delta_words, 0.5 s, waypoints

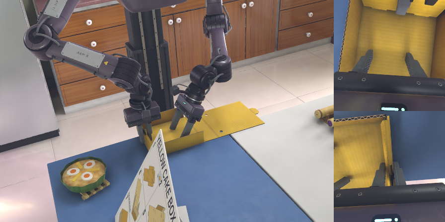R -142 750 1051, 0 100 0, -94 0 -35, 15. L -32 756 1081, -46 86 -21, -41 0 91, 69. Base. Camera 1534, -5 53 85, 100 9 0

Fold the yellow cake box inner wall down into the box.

R left 4 away 15 tipnear 10 tipright 4 close 1 L left 1 down 8 away 3 tipaway 0 open 1 B500500500
